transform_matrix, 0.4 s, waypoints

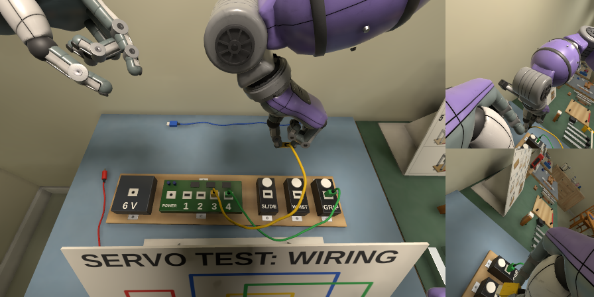R 345 -122 1018, -17 -1 -99, -6 -100 2, 6, tips 16 32 124, 16 59 125, 7 45 63, -11 43 56. L 315 114 1199, -53 -63 -57, -77 64 0, 11, tips 15 -28 125, 16 -65 126, 6 -44 74, -10 -40 66. Base. Head 0 59. Camera 137 0 1340, 52 0 -86, 0 -100 0
right matrix: 0.983 -0.062 -0.172 0.345 -0.064 -0.998 -0.010 -0.122 -0.171 0.021 -0.985 1.018; gripper: 0.006; thumb: 0.016 0.032 0.124; index: 0.016 0.059 0.125; middle: 0.007 0.045 0.063; ring: -0.011 0.043 0.056
left matrix: -0.365 -0.768 -0.526 0.315 -0.439 0.640 -0.630 0.114 0.821 0.001 -0.571 1.199; gripper: 0.011; thumb: 0.015 -0.028 0.125; index: 0.016 -0.065 0.126; middle: 0.006 -0.044 0.074; ring: -0.010 -0.040 0.066
base: 0.000 0.000 0.000
head: 0.001 1.028

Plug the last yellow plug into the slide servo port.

right matrix: 0.885 -0.023 -0.465 0.309 -0.025 -1.000 0.002 -0.111 -0.465 0.010 -0.885 0.975; gripper: 0.000; thumb: 0.017 0.038 0.122; index: 0.017 0.052 0.123; middle: 0.007 0.044 0.064; ring: -0.011 0.042 0.057
left matrix: -0.365 -0.768 -0.526 0.315 -0.440 0.640 -0.630 0.113 0.821 0.001 -0.571 1.199; index: 0.016 -0.064 0.125
